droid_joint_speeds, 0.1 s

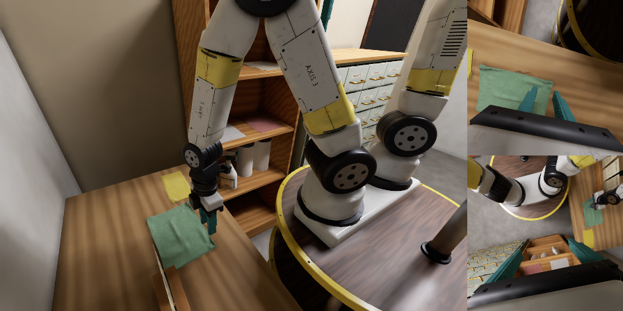R joints -39 1 6 79 -7 106 43, 355 30 1359, 0 0 -100, 0 100 0, 110. L joints 65 18 10 141 -32 15 68, 260 425 842, 0 0 -100, -100 -5 0, 38. Camera -147 581 1363, 73 -44 -53, -51 -86 1

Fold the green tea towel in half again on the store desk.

[0.00, 0.00, 0.00, 0.00, 0.00, 0.00, 0.00, 0.00, 0.13, 0.18, 0.10, 0.02, -0.57, -0.13, 0.52, 0.65]
